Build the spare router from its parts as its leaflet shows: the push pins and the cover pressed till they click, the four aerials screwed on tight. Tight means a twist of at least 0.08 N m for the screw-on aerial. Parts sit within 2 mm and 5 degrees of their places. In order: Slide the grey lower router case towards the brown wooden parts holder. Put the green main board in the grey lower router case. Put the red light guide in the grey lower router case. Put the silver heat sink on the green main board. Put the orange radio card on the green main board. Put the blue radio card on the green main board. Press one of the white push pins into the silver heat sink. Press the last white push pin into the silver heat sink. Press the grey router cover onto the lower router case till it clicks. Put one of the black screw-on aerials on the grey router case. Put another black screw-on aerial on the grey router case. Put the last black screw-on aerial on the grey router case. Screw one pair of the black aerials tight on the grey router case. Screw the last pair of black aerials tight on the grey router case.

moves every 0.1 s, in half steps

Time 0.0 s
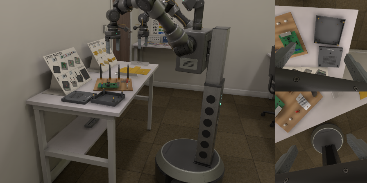C520 R513576719500600500543500591110e561494760 L465568626500600500458500409110e514489586

hold
R500496500 L500496500
R500488500e500488500 L500488500e500488500
R500474500e500474500 L500474500e500474500
R502462499e498460501 L503460501e499460498
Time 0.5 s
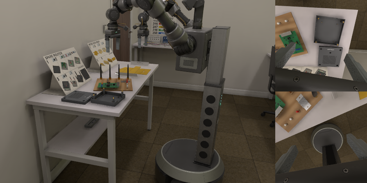C520 R513573719500600500543500591110e561492760 L464566626500600500458500409110e514487587

R503452501e500452500 L503450501e500452500
R503442501e504446498 L502440499e504446503
R500442500e505448497 L500442500e504448504
R500446500e504452498 L500448500e504452503
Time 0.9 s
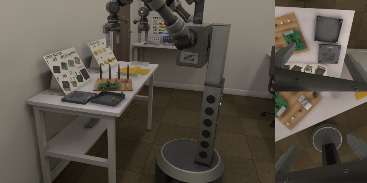C520 R513563719500600500542500591110e561482760 L465555626500600500458500409110e515477587

R500456500e500456500 L500456500e498456501
R500458500e498456501 L500458500e497456499
R500456500e498454501 L498456501e498454501
R500452500e500454500 L500454500e500452500
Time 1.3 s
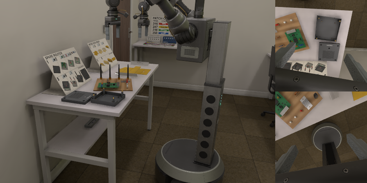C520 R513554719500600500543500591110e561473760 L465547626500600500458500409110e515469587

R500452500e500452500 L501452502e500452500
R500450500e500452500 L503450501e500452500
R502454499e500452500 L500452500e500454500
R500454500e500454500 L500454500e500454500
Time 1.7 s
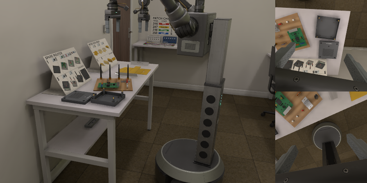C520 R513544719500600500542500591110e561464760 L465537626500600500458500409110e515459587

R500456500e500454500 L500454500e500454500
R500454500e500454500 L500454500e500454500
R503454501e500454500 L500454500e500454500
R501460502e497458504 L500460500e496458497
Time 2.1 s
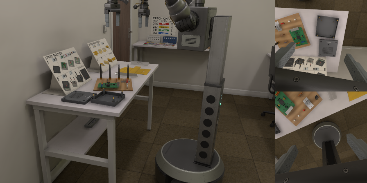C520 R513536719500600500542500591110e561455759 L464528626500600500458500409110e515450587

R500472500e496466504 L501472502e494466496
R500486500e495482503 L500486500e496480496
L500496500
hold
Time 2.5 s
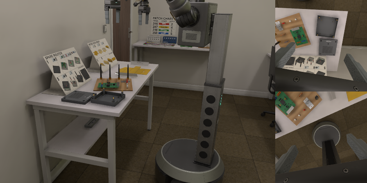C520 R513532719500600500543500591110e561451760 L464525626500600500457500409110e514446586

hold
hold
hold
B500500501
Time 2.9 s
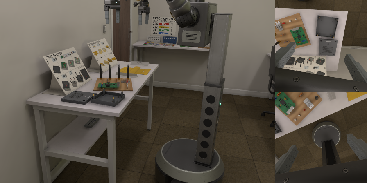C520 R513532719500600500542500591110e561451760 L465525626500600500458500409110e514446586

B500500506
B500500515
B500500525
L502500495 B500500533
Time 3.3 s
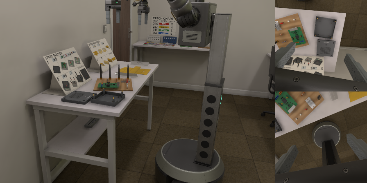C520 R511532715500600500539500592110e557451758 L466524621500600500461500408110e517446583

R500498496 B500500541
R500500496 B500500549
B500500556
B500500562
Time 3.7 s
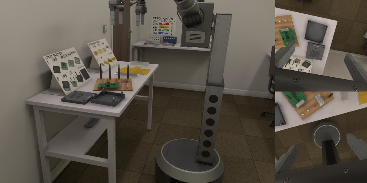C520 R506532700500600500526500597110e546451749 L475525600500600500474500403110e530446570

L502500499 B500500569
R501498497 B500500575
L503500496 B500500578
L503498496 B500500581
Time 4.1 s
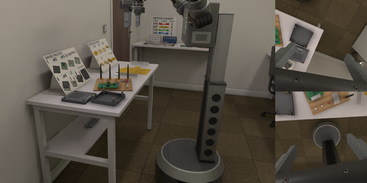C520 R502532676500600500505500600110e531451732 L493525572500600500495500400110e554446554

B500500584
B500500587
B500500586
B500500585
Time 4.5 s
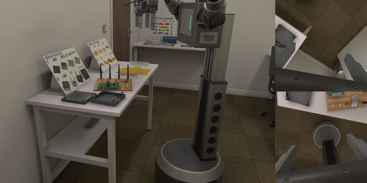C520 R504532647500600500481500598110e518451709 L521525544500600500519500402110e584446542

B500500584
B500500582
B500500578
B500500574
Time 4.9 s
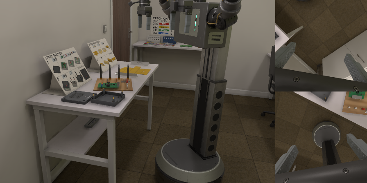C520 R513532621500600500458500591110e512451685 L553525525500600500542500409110e615446538

B500500570
B500500563
R499500503 B500500557
B500500549
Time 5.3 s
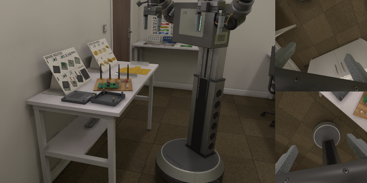C520 R524532603500600500442500581110e511451665 L582525516500600500558500419110e640446540

L496500502 B500500543
B500500533
R497500504 B500500525
L496498502 B500500516
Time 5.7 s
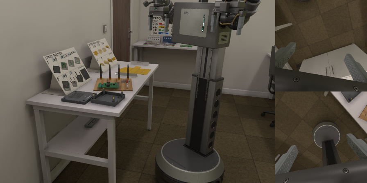C520 R532532594500600500434500575110e512451654 L598525513500600500566500425110e653446543

L495498503 B500500507
B505500502
B515500500
B526500500
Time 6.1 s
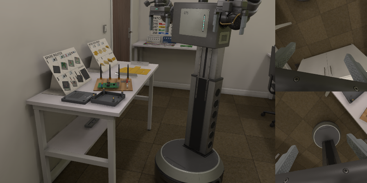C520 R531531592500600500432500574110e510451651 L599524512500600500568500426110e653446542

B537500499
B547500499
B555500500
R495502498 B562500500
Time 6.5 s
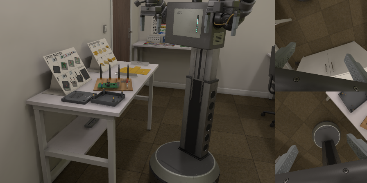C520 R517532579500600500433500574110e497451639 L584525499500600500567500426110e639446529

B567500500
B568500501
B568500501
B568500501
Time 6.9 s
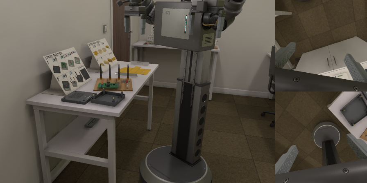C520 R496532560500600500432500574110e476451620 L563525480500600500568500426110e619446510

B565500500
B558500500
B551500500
B541500501
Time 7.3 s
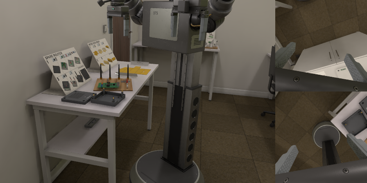C520 R477532542500600500432500574110e458451603 L544525462500600500568500426110e601446494

B532500500
B520500500
hold
B501500495
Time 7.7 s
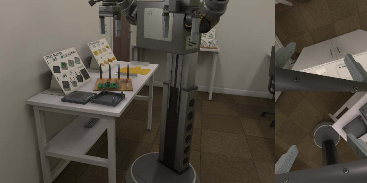C520 R470532536500600500432500574110e451451596 L538525456500600500568500426110e594446487

B500500487
B500500476
L494500501 B500500466
R491502500 B500500457
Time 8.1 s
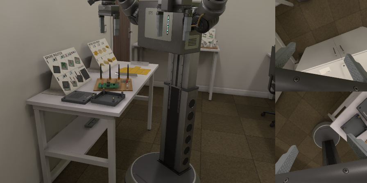C520 R467532542500600500437500578110e450451603 L530524458500600500563500422110e586446485

B500500449
L497498504 B500500441
B500500434
R502498504 L500498504 B499500428
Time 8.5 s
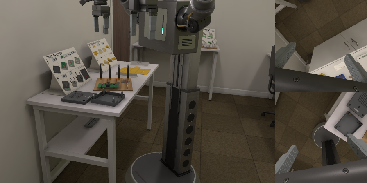C520 R456532558500600500451500587110e449450621 L503524464500600500549500413110e564446482

B499500424
B500500419
B501500417
R499500503 B500500415
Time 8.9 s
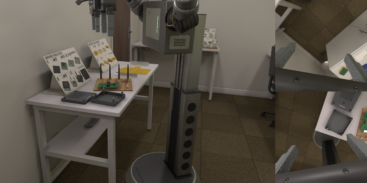C520 R445532582500600500472500596110e454450645 L470525480500600500528500404110e533446484

B500500416
B500500417
B500500420
B500500422
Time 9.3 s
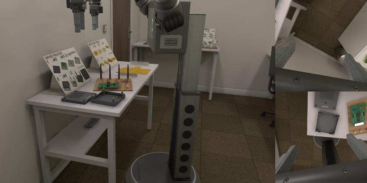C520 R441532610500600500496500600110e464450668 L440524505500600500504500400110e503446493

B500500427
B500500432
B500500440
B500500448
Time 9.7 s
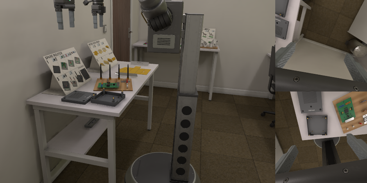C520 R442532632500600500515500599110e476451685 L421525530500600500485500401110e480446505

L503500496 B500500455
R501500497 L503500496 B500500465
R500500496 B500500474
L501500497 B500500484
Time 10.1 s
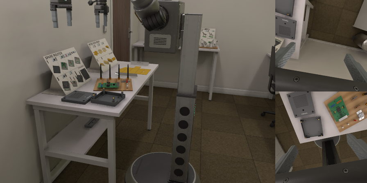C520 R445532644500600500526500597110e485451693 L413525545500600500474500403110e469446514

R500498496 L502500495
hold
hold
hold
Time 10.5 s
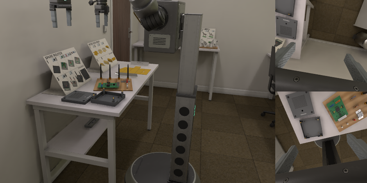C520 R445532645500600500527500596110e486450694 L412525546500600500473500404110e468446515

hold
hold
R500510504500508500492 L514518484500508500460
R501520506500516500500e497504508 L531538463500518500460
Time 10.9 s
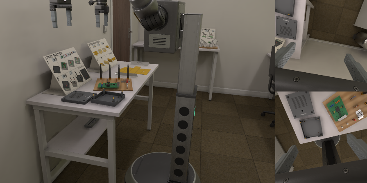C520 R445532646500600500529500596109e485451694 L413525545500600500471500404110e468446514

R503532510500526500500e496506511 L547562437500528500460
R504538512500534500500e492512515 L556574423500536500460
R503550516500542500500 L562582418500540500460
R503558521500548500500 L564584417500540500460
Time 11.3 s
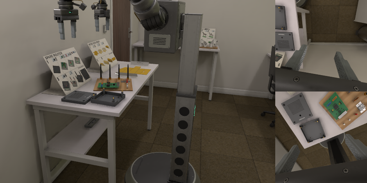C520 R446540648500600500548500588102e483454697 L423539531500600500451500413055e474454498

R503564525500552500500 L565586419500540500500e547564414
R503566525500554500500 L565584419500540500500e551556428
R503568525500556500500 L566584416497540499500e555564426
R503568525500556500500 L566582416497540499500e554592420
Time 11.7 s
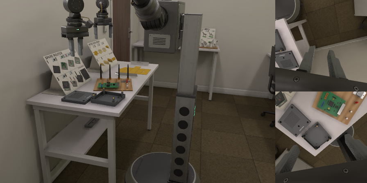C520 R446553652500600500576500565102e478463702 L436556516500600501429500429030e484466482

R503568525500556500500 L564588417498542501500e558606423
R503566523501554502500 L559594424500546500500e558590440
R503566523501554502500 L546606439497558499500
R504570527500556500500 L534618456497570499500
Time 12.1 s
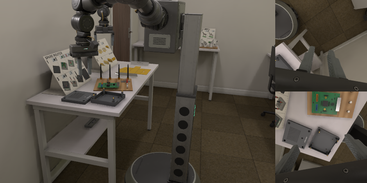C520 R447566657500600500595500532102e474473707 L447574501500600501410500455030e495484469

R503570528500558500500 L520628477497580499500
R503570528500556500500 L505630493498586501500
R503570523500556500500 L502630508498590501500
R503568523500556500500 L501620524498588501500
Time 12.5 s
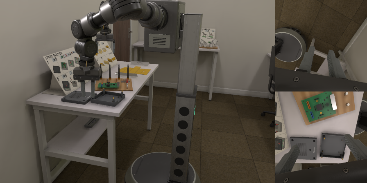C520 R447579662500600500600500494102e471484712 L449599499500600500401500510030e491499467

R503568523500556500500 L501588566500580500500
R503566525501554502500 L501552602500568500500
R504556522501546502500 L501524606499552503500e459630529
R503544519498538501500 L499516589499540503500e451584536
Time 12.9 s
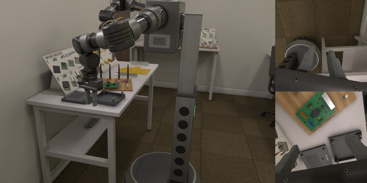C520 R448592666500600501591500459102e469495716 L450612515500600501416500555030e485527469

R503538514498532501500 L500514576498534501500e442542535
R503538514500532500500 L502516577499536498500e433526540
R503546514500536500500 L502520590500542500500e419520553
R503554519500544500500 L502522604500548500500e408524567
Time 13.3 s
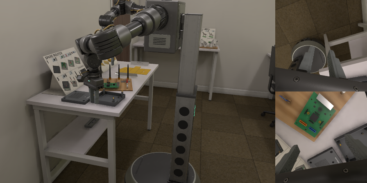C520 R448600669500600500579500439102e469502718 L450616531500600500433500574030e472534478

R503562523500550500500 L502524617500554500500e396522587
R503566525500554500500 L503526628500560500500e388520608
R503566525500554500500 L503526632500560500500e387510625
R503566523501554502500 L506528633500562500500e392498638
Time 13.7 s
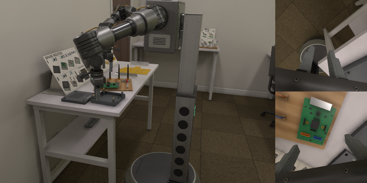C520 R449613674501600500553500415102e470512721 L450621555500600500466500594030e451538497

R503564523501552502500 L506528633500562500500e397484653
R503560521500550500500 L505528632500562500500e410472660
R503552521500544500500 L504526630499560498500e427472663
R503544516500536500500 L502524622499556498500e452486646
